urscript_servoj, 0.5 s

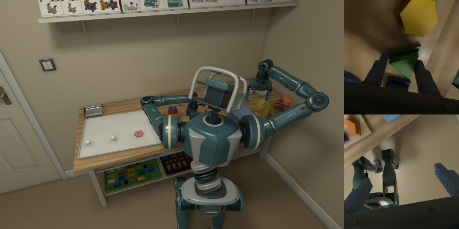R joints 0 122 39 114 -43 106 -137, 285 -303 289, 0 0 -100, 0 -100 0, 110. L joints 89 30 -85 118 -88 95 11, 360 68 44, 0 0 -100, -97 -23 0, 46. Torso joints 253. Base. Camera -729 186 909, 81 2 -59, 1 -100 -1
servoj([-0.0020, 2.1255, 0.6801, 1.9933, -0.7587, 1.8441, -2.3981]) # right
rq_move(0) # right
servoj([1.5592, 0.5207, -1.4761, 2.0553, -1.5397, 1.6548, 0.1982]) # left
rq_move(148) # left
set_torso([0.253])
set_base([0.000, 0.000, 0.0000])

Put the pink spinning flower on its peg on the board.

servoj([1.5777, 0.5225, -1.4591, 2.0559, -1.5131, 1.6705, 0.1995]) # left
rq_move(128) # left
set_base([0.000, 0.000, 0.0001])
